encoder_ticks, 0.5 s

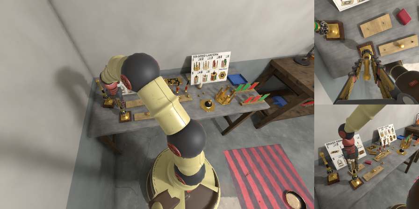R joints -13 18 29 83 -1 50 -132, 631 138 187, 1 -1 -100, -58 -82 0, 31. Torso joints 255. Camera 42 157 916, 50 -30 -81, -50 -86 0
1900,2258,2374,2987,2042,2613,552,31,255

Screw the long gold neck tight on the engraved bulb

1899,2258,2374,2987,2041,2614,508,13,255
